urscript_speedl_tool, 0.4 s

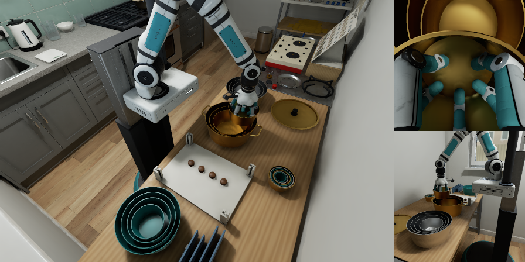R 208 681 732, 0 100 0, 73 0 68, 46, tips 0 -38 146, 34 -7 146, 17 24 146, -15 22 145, -35 -9 146. Base. Camera 835, -2 74 67, 100 3 0

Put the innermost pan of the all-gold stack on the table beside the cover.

speedl(in_tool([-0.197, 0.123, -0.001, 0.00, 0.00, 0.00]), a=5)
rq_move(130)
set_thumb([0.000, 0.000, 0.000])
set_index([0.000, 0.000, 0.000])
set_middle([0.000, 0.000, 0.000])
set_ring([0.000, 0.000, 0.000])
set_little([0.000, 0.000, 0.000])
set_base([0.000, 0.000, 0.000])
